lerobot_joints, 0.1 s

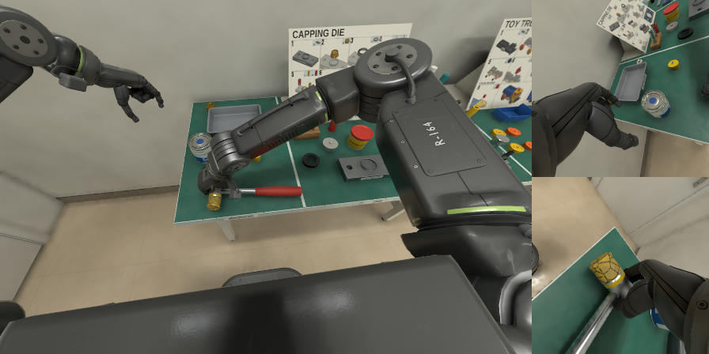R joints 100 10 -114 110 70 -42 19, 401 96 16, 20 -18 -96, 6 98 -17, 9, tips 12 29 102, 21 50 103, 7 50 104, -8 37 48, -18 35 43. L joints 92 61 -75 100 97 -69 -5, 540 232 202, 0 0 -100, -71 71 0, 38, tips 13 -4 105, 13 -74 106, 5 -36 63, -8 -34 56, -17 -33 50. Torso joints 576. Base. Camera 124 -7 484, 54 -7 -84, -13 -99 0
{"right_j1.pos": 99.7, "right_j2.pos": 9.8, "right_j3.pos": -114.3, "right_j4.pos": 109.5, "right_j5.pos": 69.8, "right_j6.pos": -42.2, "right_j7.pos": 19.0, "right_grip.pos": 11, "right_thumb_x.pos": 12.2, "right_thumb_y.pos": 28.9, "right_thumb_z.pos": 102.3, "right_index_x.pos": 21.3, "right_index_y.pos": 50.0, "right_index_z.pos": 103.3, "right_middle_x.pos": 7.0, "right_middle_y.pos": 50.3, "right_middle_z.pos": 103.6, "right_ring_x.pos": -8.3, "right_ring_y.pos": 37.5, "right_ring_z.pos": 47.8, "right_little_x.pos": -18.1, "right_little_y.pos": 35.0, "right_little_z.pos": 43.2, "left_j1.pos": 92.0, "left_j2.pos": 60.9, "left_j3.pos": -75.5, "left_j4.pos": 100.3, "left_j5.pos": 96.9, "left_j6.pos": -69.0, "left_j7.pos": -5.1, "left_grip.pos": 47, "left_thumb_x.pos": 12.8, "left_thumb_y.pos": -4.4, "left_thumb_z.pos": 104.7, "left_index_x.pos": 13.1, "left_index_y.pos": -73.8, "left_index_z.pos": 105.5, "left_middle_x.pos": 5.2, "left_middle_y.pos": -36.4, "left_middle_z.pos": 62.9, "left_ring_x.pos": -8.3, "left_ring_y.pos": -34.0, "left_ring_z.pos": 55.8, "left_little_x.pos": -17.5, "left_little_y.pos": -32.7, "left_little_z.pos": 50.2, "t1.pos": 576.4, "forward.pos": 0.0, "left.pos": 0.0, "turn_left.pos": 0.0}

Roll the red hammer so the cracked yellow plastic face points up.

{"right_j1.pos": 99.2, "right_j2.pos": 10.0, "right_j3.pos": -114.4, "right_j4.pos": 109.6, "right_j5.pos": 68.8, "right_j6.pos": -41.8, "right_j7.pos": 19.6, "right_grip.pos": 0, "right_thumb_x.pos": 18.2, "right_thumb_y.pos": 63.9, "right_thumb_z.pos": 82.2, "right_index_x.pos": 17.4, "right_index_y.pos": 34.7, "right_index_z.pos": 97.2, "right_middle_x.pos": 3.9, "right_middle_y.pos": 33.6, "right_middle_z.pos": 93.3, "right_ring_x.pos": -8.3, "right_ring_y.pos": 36.1, "right_ring_z.pos": 46.9, "right_little_x.pos": -17.8, "right_little_y.pos": 35.0, "right_little_z.pos": 43.2, "left_j1.pos": 92.0, "left_j2.pos": 60.9, "left_j3.pos": -75.5, "left_j4.pos": 100.3, "left_j5.pos": 96.8, "left_j6.pos": -69.0, "left_j7.pos": -5.1, "left_grip.pos": 47, "left_thumb_x.pos": 12.8, "left_thumb_y.pos": -4.2, "left_thumb_z.pos": 104.7, "left_index_x.pos": 13.0, "left_index_y.pos": -74.0, "left_index_z.pos": 105.5, "left_middle_x.pos": 5.2, "left_middle_y.pos": -36.7, "left_middle_z.pos": 63.3, "left_ring_x.pos": -8.4, "left_ring_y.pos": -34.4, "left_ring_z.pos": 55.5, "left_little_x.pos": -17.8, "left_little_y.pos": -32.8, "left_little_z.pos": 49.4, "t1.pos": 576.5, "forward.pos": 0.1, "left.pos": -0.1, "turn_left.pos": 0.0}
